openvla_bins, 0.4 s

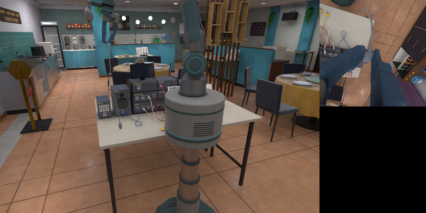R -304 -368 1078, -21 87 45, -93 -4 -36, 18. Base. Camera 1511, -1 -93 -36

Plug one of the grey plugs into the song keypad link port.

128 143 133 128 128 128 0 128 128 128
